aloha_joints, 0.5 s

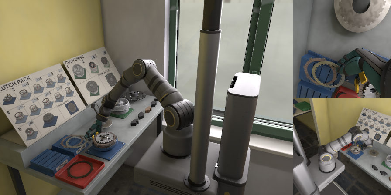R joints 30 54 17 89 31 39 71, 561 -9 37, 41 84 -34, -15 -31 -94, 0, tips 13 32 105, 21 44 106, 6 44 106. Torso joints 569. Base. Camera -181 780 744, 40 -81 -42, -90 -43 -2
[0.523, 0.940, 0.300, 1.557, 0.549, 0.676, 1.238, 0.00, 0.013, 0.032, 0.105, 0.021, 0.044, 0.106, 0.006, 0.044, 0.106, 0.569, 0.000, 0.000, 0.000]

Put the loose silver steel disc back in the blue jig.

[0.666, 0.946, 0.402, 1.581, 0.632, 0.736, 1.106, 0.00, 0.014, 0.041, 0.102, 0.019, 0.040, 0.104, 0.005, 0.040, 0.104, 0.569, 0.000, 0.000, 0.000]
